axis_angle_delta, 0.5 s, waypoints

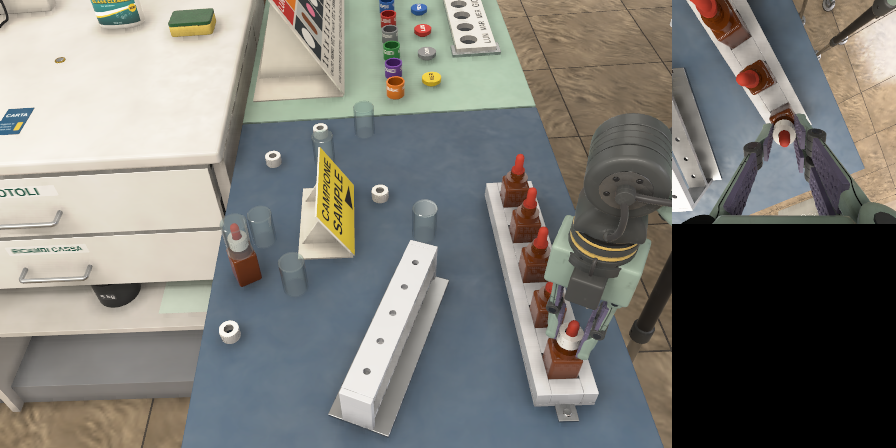R 469 229 103, 1 0 -100, -86 50 -1, 25. Base. Camera 697 639 715, 5 -70 -71, -100 1 -8

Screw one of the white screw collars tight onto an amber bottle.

position: -0.2 -0.1 -0.2; rotation: 0.00 0.02 -1.00 21.0; gripper: 2.3
base: 0.0 0.0 0.0
